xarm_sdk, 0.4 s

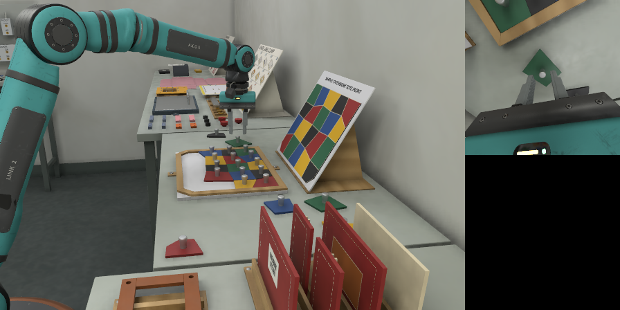R 546 636 46, 0 0 -100, -99 -12 0, 32. Camera 744 -624 383, -16 94 -31, 99 17 -1
arm.set_servo_cartesian([545.8, 636.1, 46.0, 179.8, 0.1, -82.9])
arm.set_gripper_position(247)

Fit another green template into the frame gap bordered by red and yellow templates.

arm.set_servo_cartesian([546.2, 635.4, 20.9, 179.8, 0.1, -82.4])
